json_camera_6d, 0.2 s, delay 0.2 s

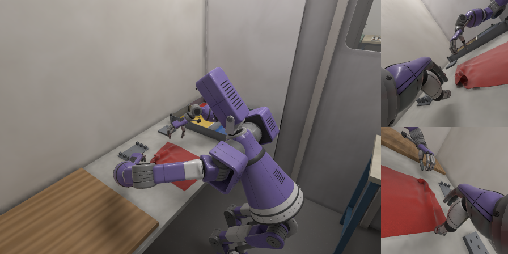R -96 64 1568, -21 87 45, -92 -3 -38, 69, tips 15 5 124, 21 89 125, 4 89 125, -13 89 122. L -280 214 1380, 13 42 90, -16 90 -39, 24, tips 15 -27 124, 21 -66 126, 4 -66 125, -13 -67 122. Base. Camera 1760, -2 -85 -52
{"right": {"position": [-0.096, 0.064, 1.568], "rotation": [0.317, 0.494, -0.810, -0.924, -0.032, -0.381], "gripper": 0.069, "thumb": [0.015, 0.005, 0.124], "index": [0.021, 0.089, 0.125], "middle": [0.004, 0.089, 0.125], "ring": [-0.013, 0.089, 0.122]}, "left": {"position": [-0.280, 0.214, 1.380], "rotation": [0.978, 0.090, -0.187, -0.158, 0.905, -0.395], "gripper": 0.024, "thumb": [0.015, -0.027, 0.124], "index": [0.021, -0.066, 0.126], "middle": [0.004, -0.066, 0.125], "ring": [-0.013, -0.067, 0.122]}, "base": [0.000, 0.000, 0.000]}

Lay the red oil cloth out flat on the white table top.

{"right": {"position": [-0.097, 0.064, 1.569], "rotation": [0.316, 0.494, -0.810, -0.924, -0.032, -0.380], "gripper": 0.070, "thumb": [0.015, 0.005, 0.124], "index": [0.021, 0.089, 0.125], "middle": [0.004, 0.088, 0.125], "ring": [-0.013, 0.090, 0.122]}, "left": {"position": [-0.254, 0.218, 1.373], "rotation": [0.978, 0.088, -0.191, -0.158, 0.905, -0.395], "gripper": 0.024, "thumb": [0.015, -0.028, 0.124], "index": [0.021, -0.066, 0.126], "middle": [0.004, -0.066, 0.125], "ring": [-0.013, -0.067, 0.122]}, "base": [0.025, 0.008, 0.000]}
